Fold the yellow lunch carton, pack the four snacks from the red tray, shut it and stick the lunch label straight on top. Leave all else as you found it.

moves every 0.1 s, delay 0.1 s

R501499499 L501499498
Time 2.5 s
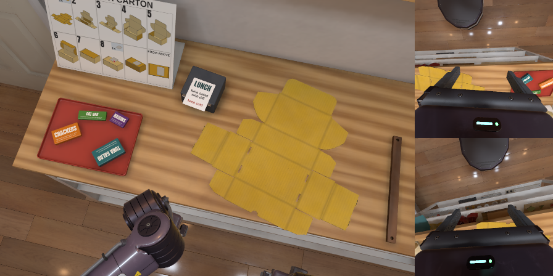C571 R554745236500600500406500534110e605655179 L477722272500600500406500534110e430655212

B503500502
R500500498 B512502507
B524504514
B534505520
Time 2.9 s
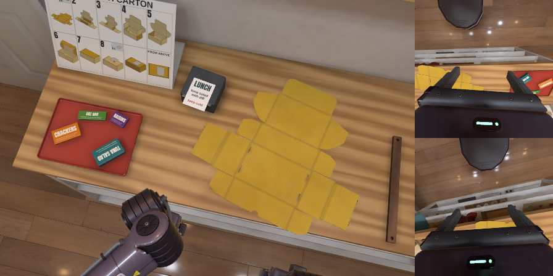C571 R553745240500600500405500532110e605655187 L476721275500600501405500532110e430655216

L500502505 B541506524
B543507525
B541507524
B536506522
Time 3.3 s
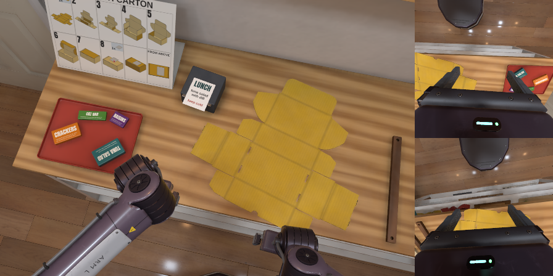C571 R550746264500600499403500525110e605655212 L470722293500600499403500525110e429655228

B528504517
B516503510
hold
hold
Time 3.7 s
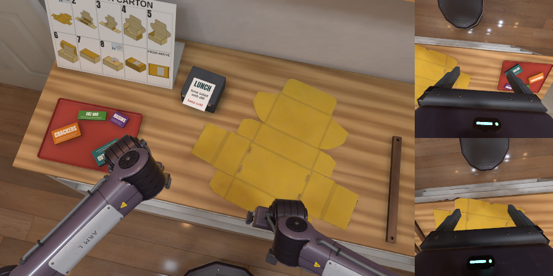C571 R547746273500600499402500522110e605655223 L466722299500600500402500522110e427655232

hold
hold
R501501503
hold
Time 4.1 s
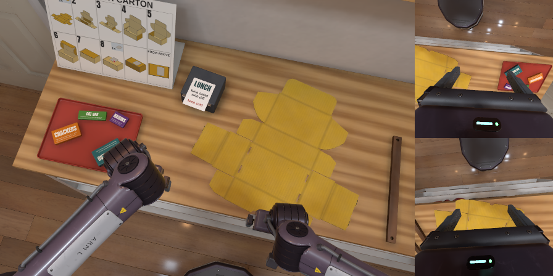C571 R548745272500600500402500522110e605655223 L466722298500600500402500522110e428655233

hold
hold
hold
R501498499 L501497498
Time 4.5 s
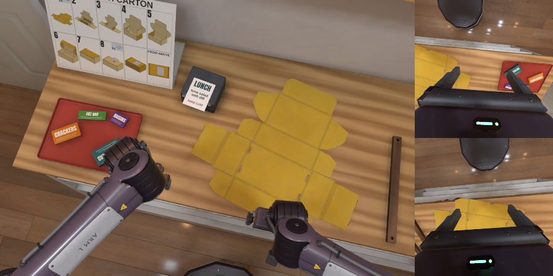C571 R547745272500600500402500522110e605655223 L466722298500600500402500522110e428655232

R501494500e499495502 L501494500e502494503
R501488499e499488502 L501488500e501487503
R500483498e499483502 L501483499e501482502
R500479498e499480501 L500478498e502480502
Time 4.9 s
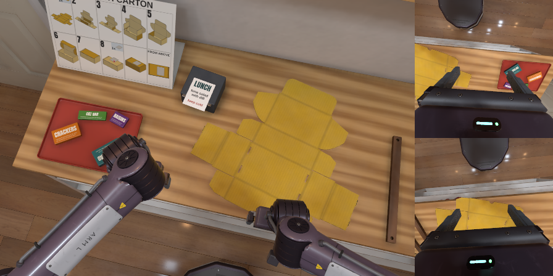C571 R547740272500600500402500522110e605650223 L466717298500600500402500522110e428650233

R501474498e499479499 L500474498e504477501
R501475499e499479499 L501475498e504478501
R501479499e499480501 L501478498e502479502
R501479499e499480501 L501478499e502479502
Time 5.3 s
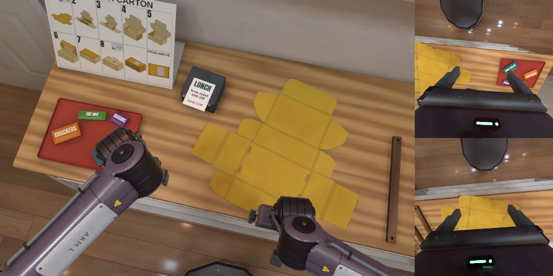C571 R548730272500600500402500522110e605641222 L466706298500600500402500522110e429640232

R501480499e499480502 L501480499e502480502
R500480499e499481501 L501480498e502480502
R500480498e499481502 L501480498e501481502
R501479498e499481501 L501479498e501480503
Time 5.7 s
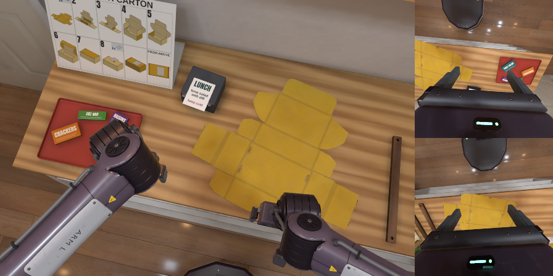C571 R547721272500600500402500522110e605632222 L466697298500600500402500522110e429631232

R501479498e499480501 L501479499e502480503
R501481499e499481502 L501480499e502480503
R501481499e499481502 L501481498e502480502
R501480499e499481502 L501480498e501480502
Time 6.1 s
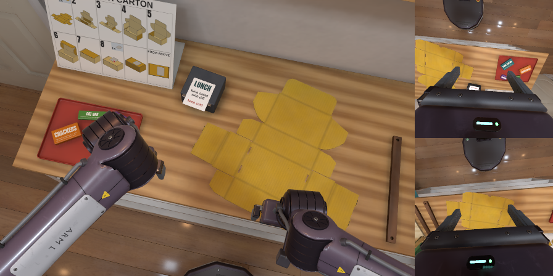C571 R548712272500600500402500522110e605623222 L466689298500600500402500522110e429622232

R501480498e499480502 L500480498e501480503
R501479498e499480501 L500478499e502479502
R501479498e499480501 L501479499e502479502
R501479499e499480502 L501479498e502479503
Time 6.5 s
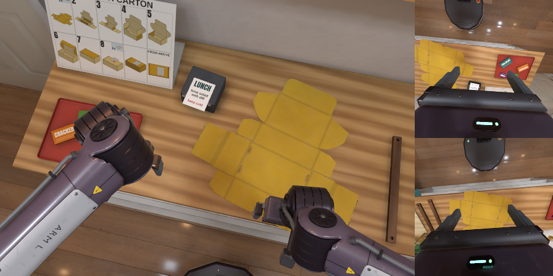C571 R548703272500600500402500522110e605614222 L466680298500600500402500522110e429613232

R501480499e499480502 L501480498e501480503
R501483499e499481503 L501482498e500481503
R500488498e500485505 L501488498e499484504
R500494498e500492504 L501493499e500491504
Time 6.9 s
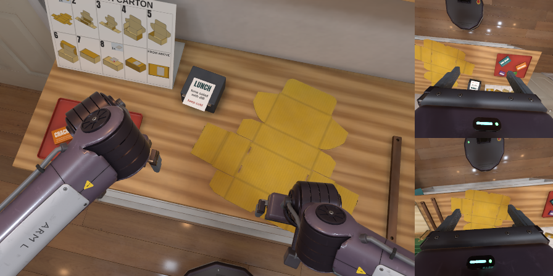C571 R547696272500600500402500522110e605605223 L466672298500600500402500522110e428605232

hold
hold
hold
hold
hold
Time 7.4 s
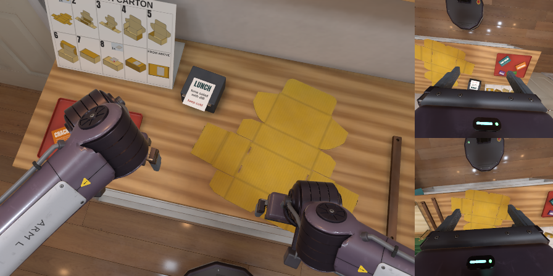C571 R547696272500600500402500522110e605605223 L466672298500600500402500522110e428605233

hold
R501499501500502501500
R500501505501506502500
R500502509502511503500
R500503512503515504500
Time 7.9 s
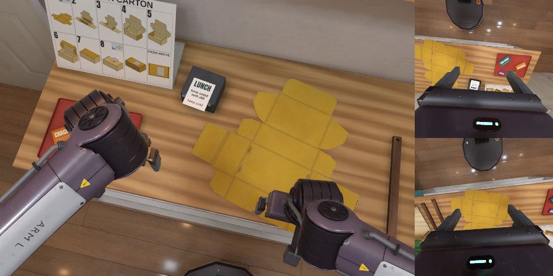C571 R547696274498600501404498528110e606606224 L466672298500600500402500522110e428605233

R500505516503519506500 L501499498
R501507520503523507500
R503508524503528508500e515520515
R505510527502532509500e518524515
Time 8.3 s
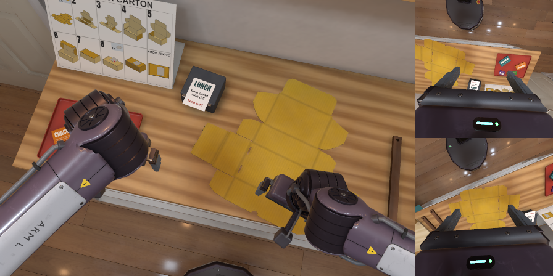C571 R547699283490599507419488557110e612613229 L466672298500600500402500522110e428605233

R509513530501536510500e518526514
R512516531501539511500e518527512
R517518531501542511500e519529511
R522521531500545512500e519532510
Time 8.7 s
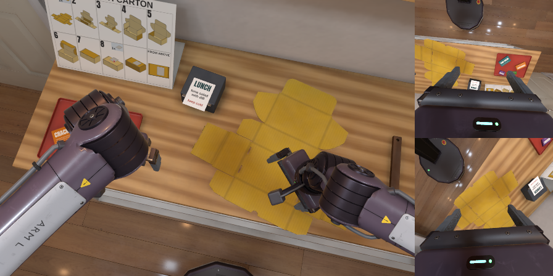C571 R551705297481597517466478591110e620625234 L466672298500600500402500522110e428605233

R528526530498547512500e518533508
R533530528498548511500e517534506
R538533525498548511500e517534503
R542535521498548510500e516534501
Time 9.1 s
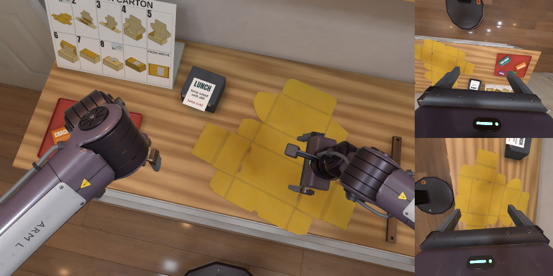C571 R562716309480594526530480593110e626636237 L466672298500600500402500522110e427605232

R546538515497548509500e514532499
R548540509497547508500e513532497
R548539504498545507500e512530495
R548538499499542505500e510529495
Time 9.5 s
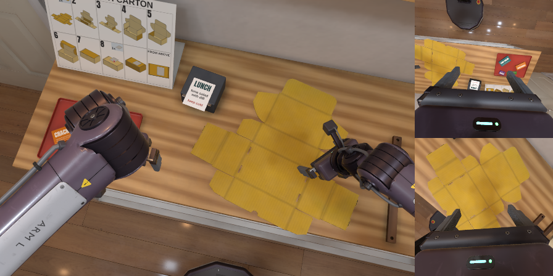C571 R582733317490594533587492549110e633650236 L466672298500600500402500522110e427605232

R546536495499538503500
R543534491500535502500
R538529489500531502500
R533524488500526501500
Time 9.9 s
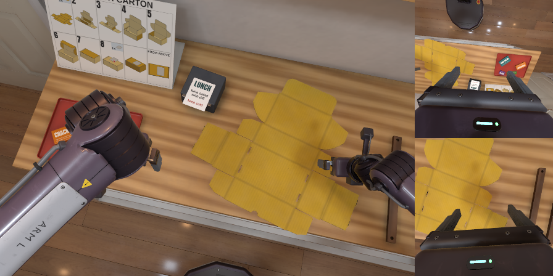C571 R605752315506594533599499485110e638663231 L467672298500600500402500522110e428605232

R528520489501521500500
R521515490501515500500
R514510493500510500500
R507504496500506499500
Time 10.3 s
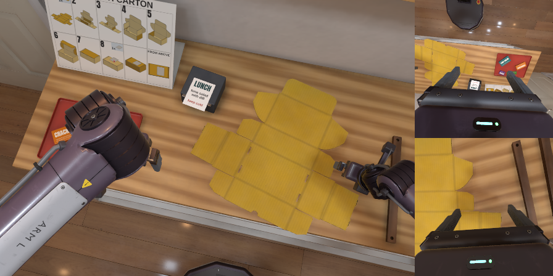C571 R616760311514594531590500457110e640666229 L467672298500600500402500522110e428605232

hold
hold
R500499499
hold
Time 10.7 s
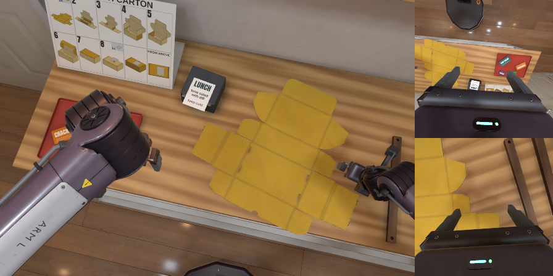C571 R617761310516594530589500454110e640667229 L466672298500600500402500522110e428605232

hold
L498499499
L494499501501501499500
L490499503502503497500
L485499505503504496500
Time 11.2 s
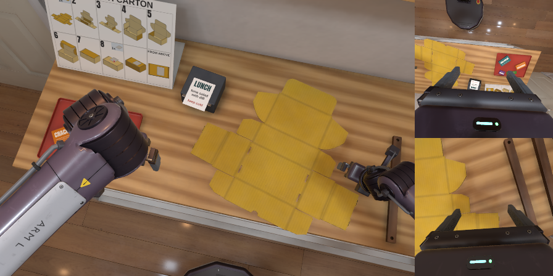C571 R618761310516594530589500454110e640667229 L465672299501600501403501523110e426606231

L480499507504505495500
L476501509505506495500
L472503510507508494500
L470505511508509494500
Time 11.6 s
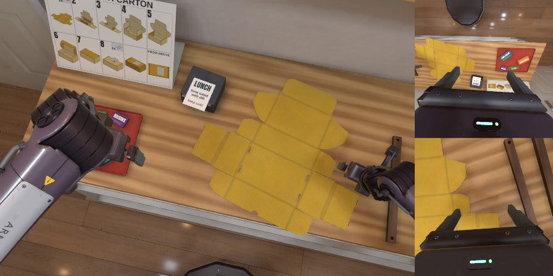C571 R617761310516594530589500454110e640667229 L456672303509599507405507532110e417612228

L468508510508510493500
L468513511509512493500
L469519512510514494500
L471525512510515494500
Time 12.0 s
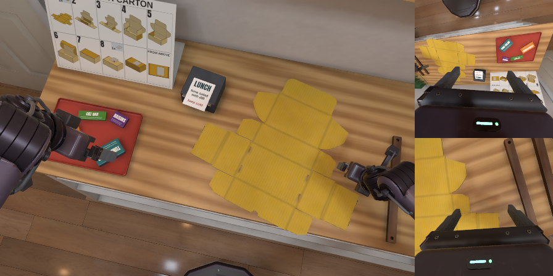C571 R617761310516594530589500454110e640667229 L444676308521596516412511546110e408620224

L477531512511517494500
L484537513512518495500e480542502
L492542514513520496500e483546507
L502546516514522497500e487548512
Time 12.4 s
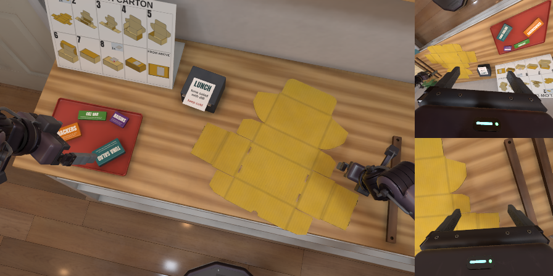C571 R617761310516594530589500454110e640667229 L432692315537589525431508572110e396643223

L513548517514524498500e492548517
L525550518515526500500e497547522
L534551520517528502500
L542550521518529504500e507546530
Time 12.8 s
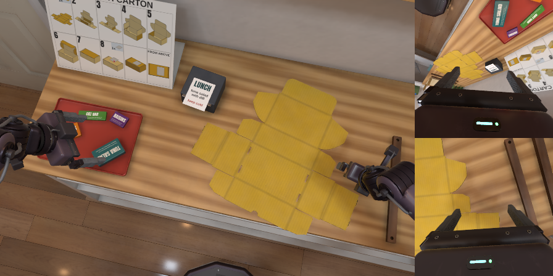C571 R617761310516594530589499454110e640667229 L440715324550583527464491593110e395663232

R501500498 L546548520518530507500e513540533
L552542521520531509500e518534537
L555538519521532511500e521527536
L557534516521532513500e524520537
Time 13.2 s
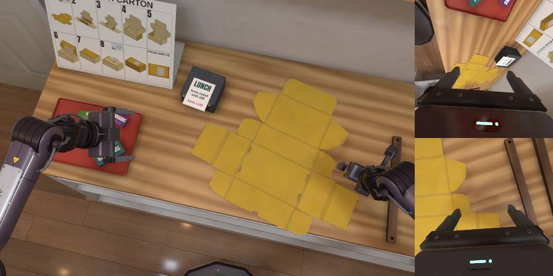C571 R617761310516594530589499454110e640666229 L461736334554581525512463592110e402678247

L558528516521532514500e528516538
L557523514521532515500e531511538
Re499504501 L554518512521532516500e532505536
L549514511521532517500e532500533
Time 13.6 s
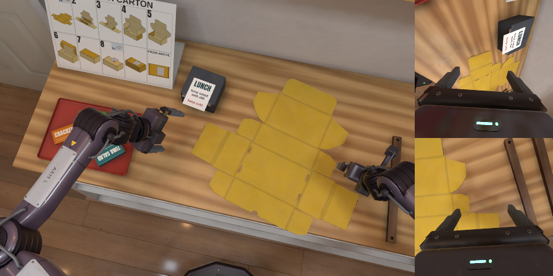C571 R617761310516594530589499454110e640666229 L483747340549583525556447564110e411682259

L544510510521531518500e532497530
L538506510520528518500e531493527
L533503509518526517500e530490524
L528501509517524517500e529488521
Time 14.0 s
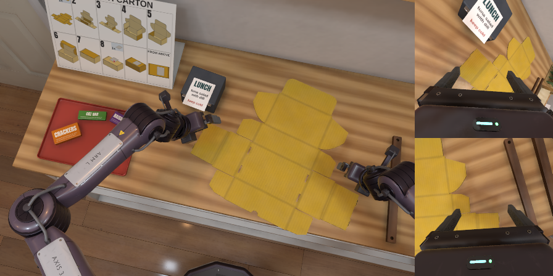C571 R618761310516594530589500454110e640668228 L505753346538587531591458506110e427679274

L523499509516522516500e526489517
L519497509514519514500e524490514
L514496508512516513500e520491511
L511496507511513511500e518492509
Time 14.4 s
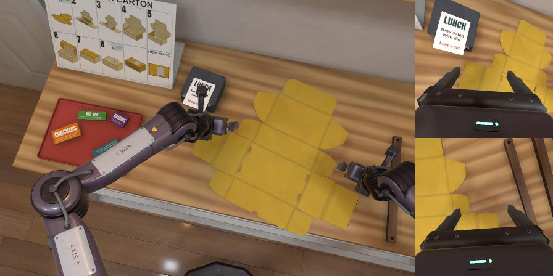C571 R618761310516594530589500454110e640667228 L515753351529587540594483469110e436674280

L508497505508510508500e515493507
L505496504506507506500
L502497502504504504500
L501498500
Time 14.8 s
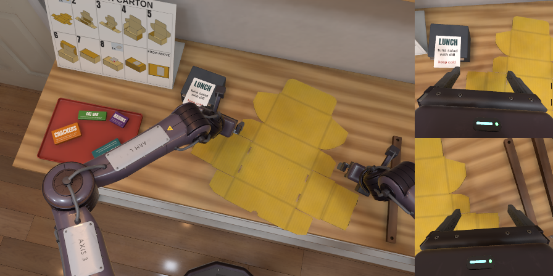C571 R618761310516594530589500454110e640667228 L518752354524585547589499455110e440671282

hold
L499499499500500500500
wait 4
L499499497
hold
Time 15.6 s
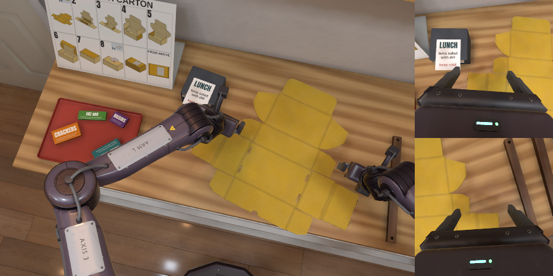C571 R618761310516594530589500454110e640667228 L519752354524585547589500454110e440671282

hold
R499505498500500500460 L499506499500500500460
R499510497500500500460 L499514500500500500460
R499512498500500500460 L499517501500500500460
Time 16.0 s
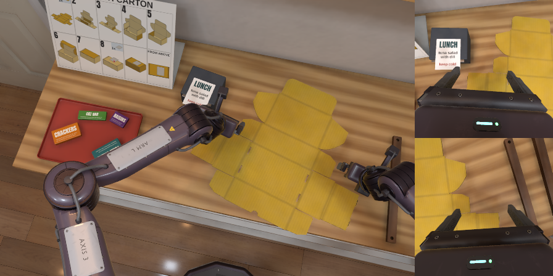C571 R618762310516594530589500454110e640668228 L518753354524585547589500454110e440672282

R499511498 L499515501
R500511498500500500460 L500515500
R501511498500500500460 L500514501500500500460
R500512498501500500460 L500516502500500500460
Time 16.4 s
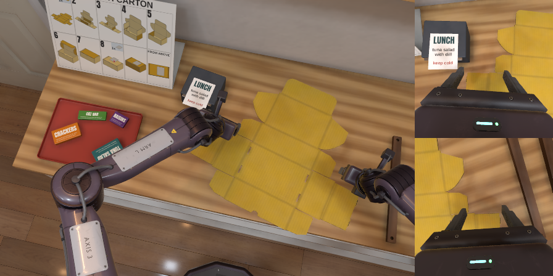C571 R618768310516594530589500454067e639671229 L519761355524585547589500454077e443676282

R499512498501499500470 L499518503500500500460
R499513499 L499519504
R499513499 L499520505
R500512498 L497521505
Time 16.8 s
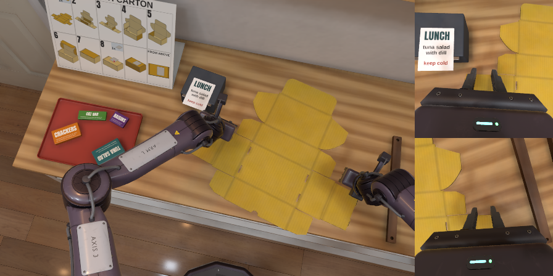C571 R618774309516594531589500454030e639674230 L518770357524585546589500454030e446680283

R500511497 L497521504
R500511497 L497518505
R500511497 L498516504
R499511497 L497514501
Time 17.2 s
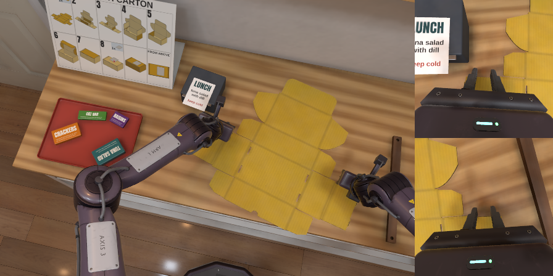C571 R618780309516594531589500454030e638676230 L518779360524585546589500454030e450685282

R498510497 L497511497
R496506495500498500500 L494505489501499499500
R495501493500496500500 L489501480501497500500
R494500492500495500500 L486501474500495500500
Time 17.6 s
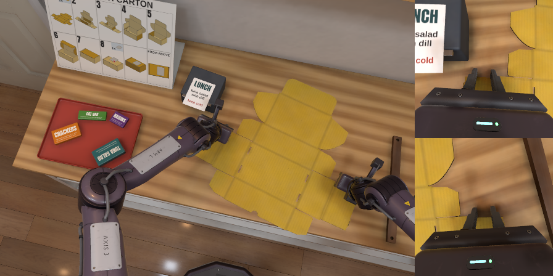C571 R617783308515594531590500456030e638677230 L516783357524585548589500455030e446686281

R494500493500495501500 L485502474499494500500
R495500495499494501500 L485502475499494500500
R495500496499494500500 L485503476500494501500
R494500496500494500500 L485502476500494501500e487498495
